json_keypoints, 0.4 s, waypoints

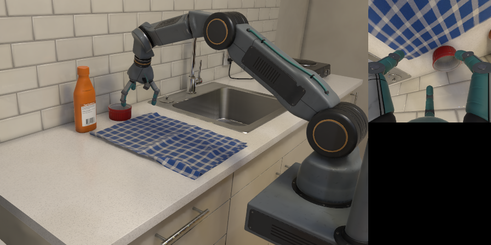R 791 -43 1005, 32 -16 -93, 84 50 20, 112, tips 0 -64 146, 56 32 146, -55 32 146. Camera -139 882 1412, 56 -74 -36, -78 -62 5
{"arm": {"points": [752.8, -24.0, 1116.9, 735.2, -76.1, 991.5, 846.6, -9.8, 1018.0], "thumb": [0.0, -64.3, 146.4], "index": [55.7, 32.2, 146.5], "middle": [-55.2, 32.1, 146.3]}}

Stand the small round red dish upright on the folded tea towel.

{"arm": {"points": [809.8, -19.3, 1107.5, 827.6, -76.9, 984.4, 888.6, 37.6, 1010.9], "thumb": [0.0, -63.5, 146.6], "index": [55.3, 32.2, 146.1], "middle": [-55.5, 32.4, 146.2]}}
